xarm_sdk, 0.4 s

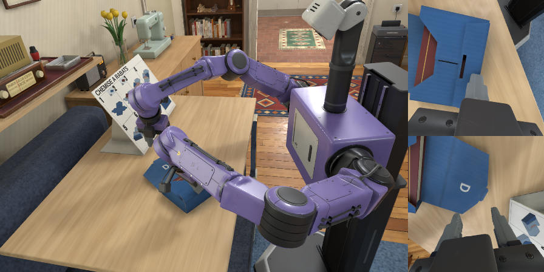R 594 -112 106, -5 -26 -96, 95 -31 4, 54. L 471 84 61, -26 -22 -94, -64 77 -1, 0. Base. Camera 457 772 685, -2 -84 -54, -100 7 -7
right.set_servo_cartesian([594.0, -111.6, 106.5, 177.8, 15.4, 71.5])
right.set_gripper_position(487)
left.set_servo_cartesian([471.1, 83.7, 61.4, -179.6, -19.9, -140.5])
left.set_gripper_position(0)
base.move(0.0, 0.0, 0.0)

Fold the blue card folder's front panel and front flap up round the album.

right.set_servo_cartesian([603.8, -117.6, 76.6, 187.9, 2.8, 47.6])
right.set_gripper_position(479)
left.set_servo_cartesian([470.6, 84.6, 55.7, -179.8, -20.2, -140.5])
left.set_gripper_position(38)
base.move(0.1, 0.0, 0.0)
